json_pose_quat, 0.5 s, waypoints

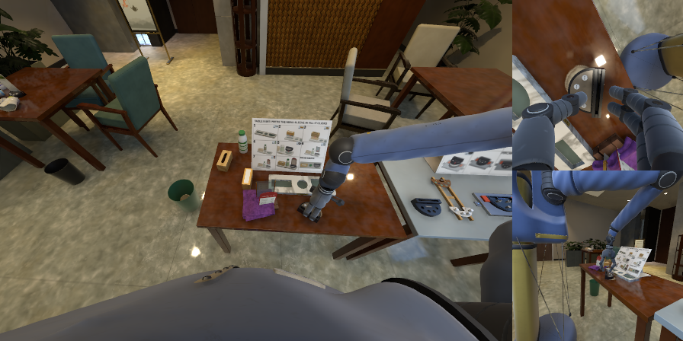R 478 -236 836, -4 2 -100, -85 53 4, 36, tips 0 -30 176, 15 29 178, -15 29 178. Base. Camera 130 -1 1586, 59 5 -80, 8 -100 0
{"arm": {"position": [0.478, -0.236, 0.836], "rotation": [0.011, 0.483, -0.875, -0.017], "gripper": 0.036, "thumb": [0.000, -0.030, 0.176], "index": [0.015, 0.029, 0.178], "middle": [-0.015, 0.029, 0.178]}, "base": [0.000, 0.000, 0.000]}

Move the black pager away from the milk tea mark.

{"arm": {"position": [0.479, -0.233, 0.823], "rotation": [0.011, 0.480, -0.877, -0.018], "thumb": [0.000, -0.030, 0.177]}}
